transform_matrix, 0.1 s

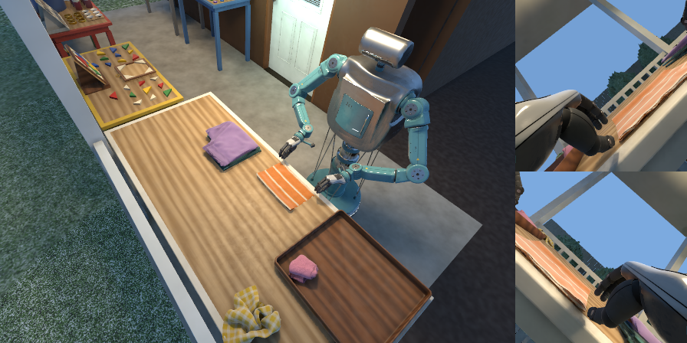R 491 -128 837, 71 8 -70, 69 9 72, 23, tips 15 28 124, 21 65 125, 4 65 125. L 497 164 840, 71 -11 -70, -69 12 -72, 23, tips 15 -28 124, 21 -66 125, 4 -65 125. Base. Camera 1275 599 1970, -40 -49 -77, -80 60 4
right matrix: -0.122 0.693 0.711 0.491 0.992 0.090 0.083 -0.128 -0.006 0.716 -0.698 0.837; gripper: 0.023; thumb: 0.015 0.028 0.124; index: 0.021 0.065 0.125; middle: 0.004 0.065 0.125
left matrix: -0.161 -0.686 0.710 0.497 -0.987 0.117 -0.111 0.164 -0.007 -0.718 -0.696 0.840; gripper: 0.023; thumb: 0.015 -0.028 0.124; index: 0.021 -0.066 0.125; middle: 0.004 -0.065 0.125
base: 0.000 0.000 0.000

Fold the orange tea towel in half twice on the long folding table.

right matrix: -0.122 0.693 0.711 0.479 0.992 0.090 0.083 -0.132 -0.007 0.716 -0.698 0.839; gripper: 0.022; thumb: 0.015 0.027 0.124; index: 0.021 0.066 0.125
left matrix: -0.159 -0.686 0.710 0.486 -0.987 0.115 -0.110 0.169 -0.006 -0.718 -0.696 0.843; thumb: 0.015 -0.027 0.124; index: 0.021 -0.065 0.125; middle: 0.004 -0.066 0.125
